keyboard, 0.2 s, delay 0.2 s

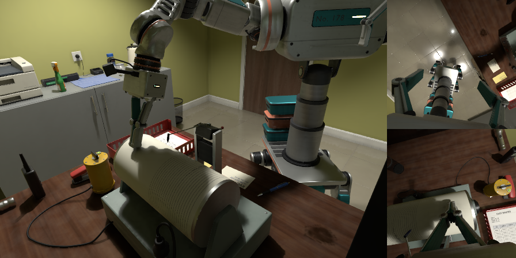R -162 291 510, -24 94 -25, -71 0 71, 0. L 553 114 688, 0 100 0, -100 0 0, 144. Camera 1317, -2 46 89, 100 5 0

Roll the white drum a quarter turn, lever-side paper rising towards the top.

R> r5
